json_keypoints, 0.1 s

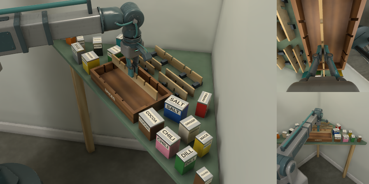R 646 266 85, 1 -1 -100, -72 -70 0, 5. Camera 782 -543 711, -11 74 -66, 99 14 0
{"arm": {"points": [644.3, 267.0, 204.7, 654.4, 274.9, 84.8, 636.7, 257.6, 84.7]}}

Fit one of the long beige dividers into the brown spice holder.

{"arm": {"points": [644.3, 267.0, 203.2, 652.8, 273.3, 83.2, 638.3, 259.2, 83.2]}}
